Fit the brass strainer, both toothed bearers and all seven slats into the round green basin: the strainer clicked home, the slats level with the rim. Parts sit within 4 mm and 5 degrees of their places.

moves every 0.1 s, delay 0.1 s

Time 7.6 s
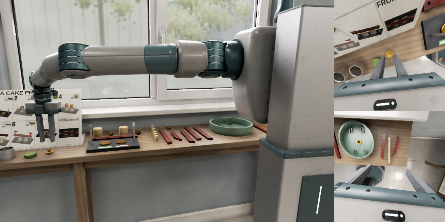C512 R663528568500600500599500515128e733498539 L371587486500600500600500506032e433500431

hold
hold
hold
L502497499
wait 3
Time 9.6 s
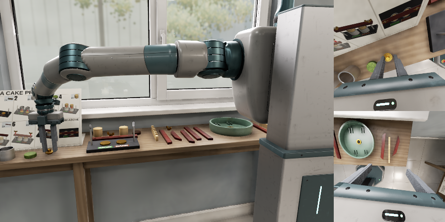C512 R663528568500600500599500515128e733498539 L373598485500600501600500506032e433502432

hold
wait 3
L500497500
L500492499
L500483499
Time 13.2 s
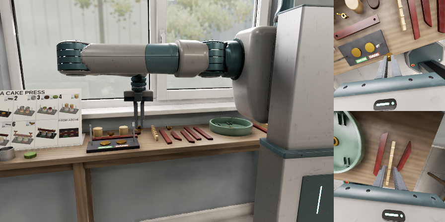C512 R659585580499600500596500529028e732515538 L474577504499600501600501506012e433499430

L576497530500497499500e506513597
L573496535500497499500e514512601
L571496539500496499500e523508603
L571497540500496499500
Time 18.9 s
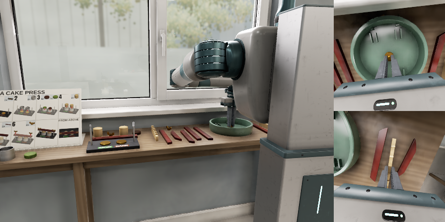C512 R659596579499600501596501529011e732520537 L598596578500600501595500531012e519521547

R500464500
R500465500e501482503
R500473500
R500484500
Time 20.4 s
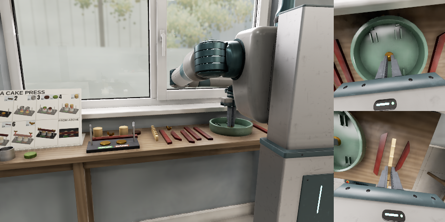C512 R659582580499600500596501529011e733513538 L598596578500600501595500531012e518521547

L498498498500500500515
L498498498500500500512
hold
R499499499 L500499499
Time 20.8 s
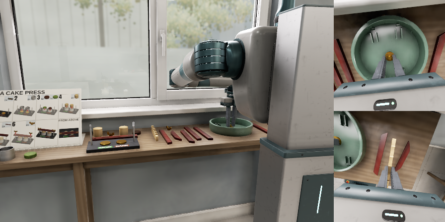C512 R659582580499600501596501529011e733513538 L597595578500600501595500531024e518521547

hold
hold
L499498499
L499491499
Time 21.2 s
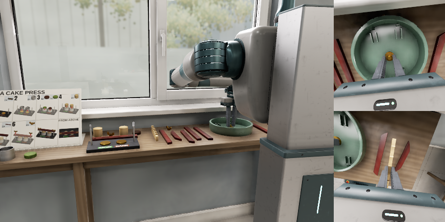C512 R659582580499600500596501529011e733513538 L597595578500600501595500531024e518521547

R498498499 L496481498
R492494498 L485468496e486479501
R483491498 L470459493500501500500
R464490499501500500500 L449463488
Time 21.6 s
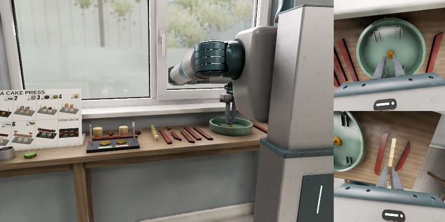C512 R658581579499600500596501529011e732513538 L595588577500600501595500531024e516518547

R445492501502500500500 L433474484500502500500
R430495502502499500500 L422487481500502500500
R424496503502499501500 L418494481499502500504e430495468
R424496504502499501500 L418498480499502500500e432496463
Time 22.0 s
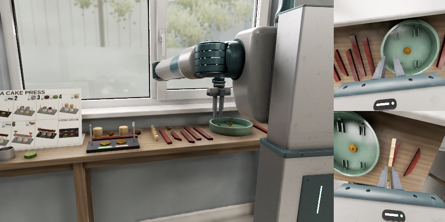C512 R639579580499600502596500529011e721514547 L573580572500600502596500529025e496512541

R428496506503499501500 L419499480499502501497e433495458
R437497505 L420500480499503501500e436496454
R447500503 L420501480e441498451
R464504500 L420500480499502500500e444497447
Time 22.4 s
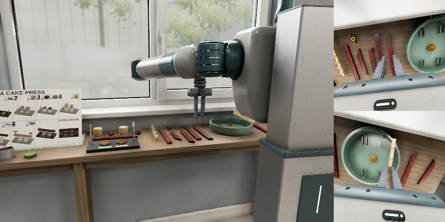C512 R616578582499600504595500530011e700516559 L545580566500600501597500526026e472510527

R480506499501500501500 L421500479500502500500e447495443
R493505499 L421500480500502501500
L422501481500502501500
L424503483500502501505
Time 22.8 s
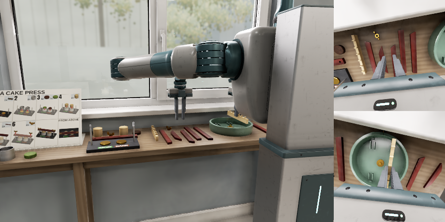C512 R608580582498600505595500530011e692518562 L517580559500600501597500523026e453508507

L427504484500502501500
L433506485500502501497
L443508485
L462511489
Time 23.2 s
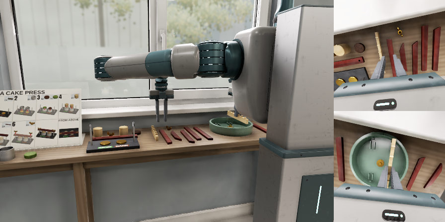C512 R608580582498600505595500530011e692518562 L492582553500600501598500521028e442508487

L480513494e496502489
L494510498e499500498
L499505499
R501500499
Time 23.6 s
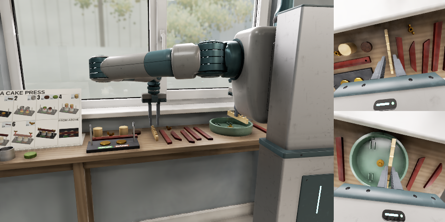C512 R608581582498600505595500530011e692518562 L485587551500600501598500521028e439508480

L501499499500500500500
hold
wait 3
R503499500 L503498500
hold
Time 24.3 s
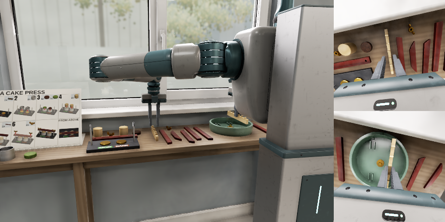C512 R608581582498600505595500530011e692518562 L485587551500600501598500521028e439508480

hold
hold
hold
R499502498
R498506498
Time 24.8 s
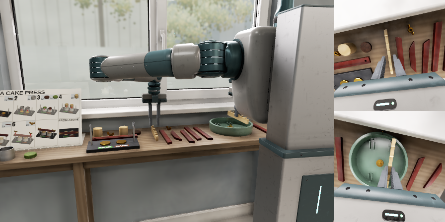C512 R609581582498600505595500530011e693518562 L485587551500600501598500521028e439508480

R497512499
R498517500
R499518500
R501515500
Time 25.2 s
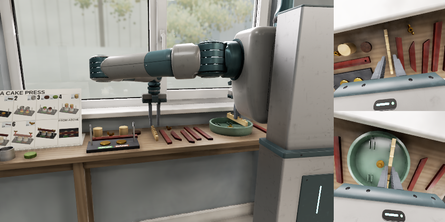C512 R608585582498600505595500530011e692520562 L485587551500600501598500521028e439508480

R501509499
hold
hold
hold
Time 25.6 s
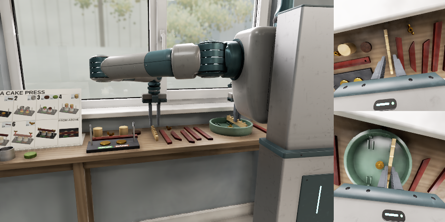C512 R608589582498600505595500530011e692522561 L485587551500600501598500521028e439508480

R501502499 L501507500
R501505498 L501516500
R501507497500499500500 L500524500
R501507497 L499526499
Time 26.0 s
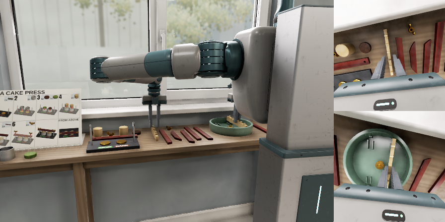C512 R608590582498600505595500530011e692523561 L485590552500600501598500521028e439509481

R501506496 L500521499
R501506496498500500500 L500514500
R500507497497500499500 L501507500
R500508498496500499500
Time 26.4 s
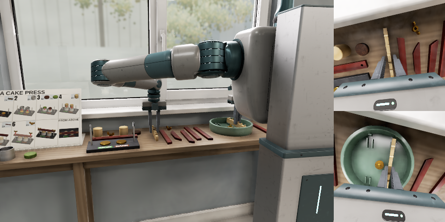C512 R608592581498600505595500531011e692524561 L485597552500600501598500521028e440512481

R500508498496500499500
hold
hold
L500498499500500500472
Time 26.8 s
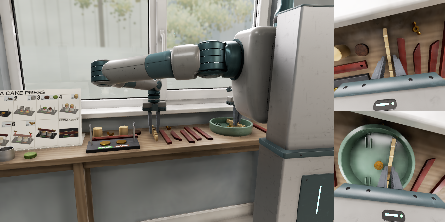C512 R608594581500600501595500530011e690525561 L485598552500600501598500521028e440512481

hold
hold
hold
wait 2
L501498499
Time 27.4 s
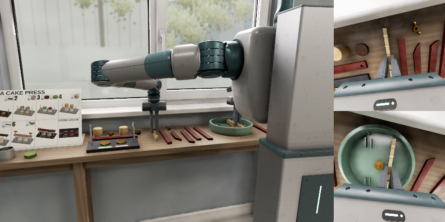C512 R608594581500600501595500530011e690525561 L485598552500600501598500521011e440512481

L502492499
L502484499
L502472499
L501464500
L500465500
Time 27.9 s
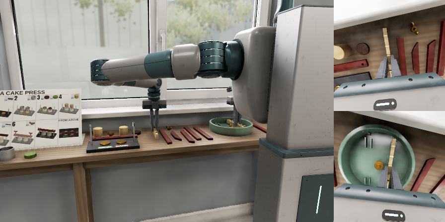C512 R608594581500600501595500530011e690525561 L485593552500600501598500521011e439511481

L500472498
L500482499
hold
hold
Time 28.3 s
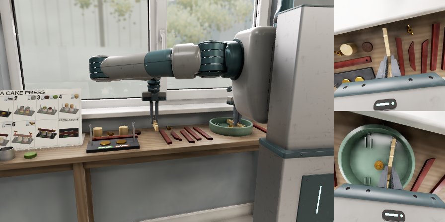C512 R608594581500600501595500530011e690525561 L485584552500600501598500521011e439507480

hold
hold
R500501498500500501514 L505492499
R500501498500500501508 L512485501
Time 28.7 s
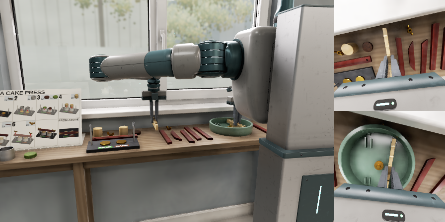C512 R608594581500600501595500530011e690525561 L485583552500600501598500521011e439507480

R500501498 L531480505e508493522
R501498499 L550481510500499501500e515494537
R501491500 L567486513501498501500e524497551
R505481501500500500505 L575492515e531502558
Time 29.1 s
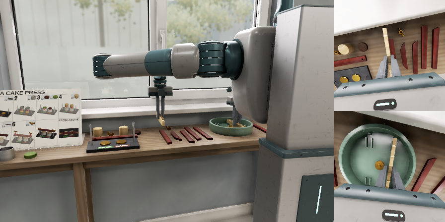C512 R607594581499600501595500530019e690525561 L496577554499600501598500521011e441505486

R519468502 L578496516501498500500e536503560
R537459503500500500510 L578498516501498500500
R556458505 L579498517501497500500
R569462506500501500506 L581498517
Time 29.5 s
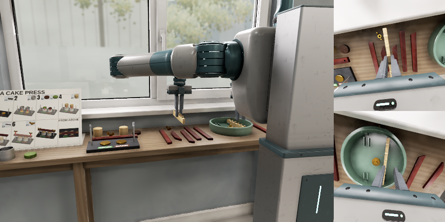C512 R615584582499600501595500530031e695520561 L522576560498600502597501524011e453506507

R574468506 L581499518502498499500
R570473505 L580501517502498499500e561506552
R555479503 L579501517502498500500e563503548
R538484503500501500500 L578501517502497500500e568501545
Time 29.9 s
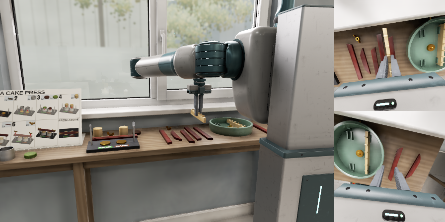C512 R639573584499600501595501530037e715513552 L550576567498600503596501527011e471508526

R520490501 L577499516
R508495500500501499505 L573499515502498499500
R502498499500500499500 L565501513502498499500
R500499499500500499497 L554506511
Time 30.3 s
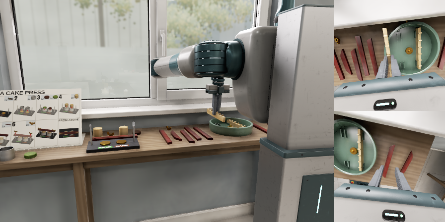C512 R647570585499600501596501529042e722510547 L576577573497600504596501530011e495508541

L535511507
R499498499500500500500 L518513503
L505510500
hold
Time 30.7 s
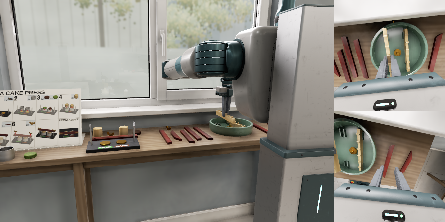C512 R647570585499600501596500529039e722510547 L588580576498600505595501531011e508511546

R499499499
hold
hold
hold
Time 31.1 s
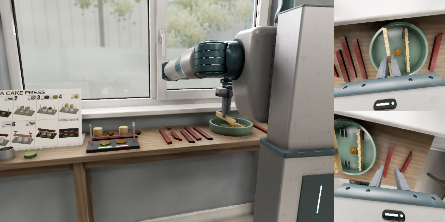C512 R647570585499600501596501529039e722510547 L588581576498600505595500531011e508512546

hold
hold
hold
R497498499 L498499498
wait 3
L499499499
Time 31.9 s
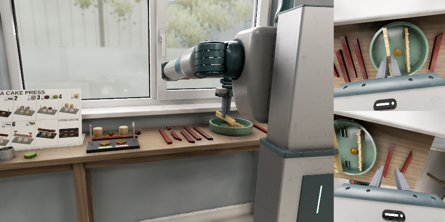C512 R646570585499600501596501529039e722510548 L588581576498600505595500531011e508512546

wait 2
L498508499
L498516498
L498521498500499500500
L498519499
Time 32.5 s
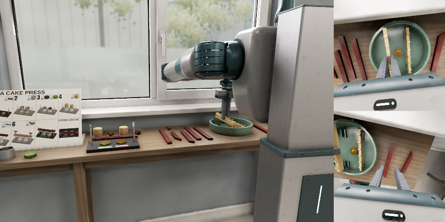C512 R646570585499600501596501529039e722510548 L588585575498600505595500531011e508514546

L498513500
hold
hold
hold
